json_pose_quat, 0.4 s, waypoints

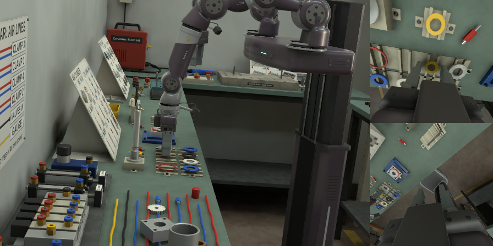R 282 -274 272, 0 0 -100, -66 -75 0, 40. L 467 101 29, -1 0 -100, -21 -98 0, 49. Base. Camera 929 1860 543, -27 -93 -22, -96 26 9
{"right": {"position": [0.282, -0.274, 0.272], "rotation": [0.000, -0.936, 0.353, 0.001], "gripper": 0.040}, "left": {"position": [0.467, 0.101, 0.029], "rotation": [0.000, 0.994, -0.107, -0.004], "gripper": 0.049}, "base": [0.000, 0.000, 0.000]}

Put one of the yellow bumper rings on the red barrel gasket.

{"right": {"position": [0.281, -0.274, 0.272]}, "left": {"position": [0.466, 0.101, 0.023], "rotation": [-0.001, 0.994, -0.107, 0.000], "gripper": 0.050}}
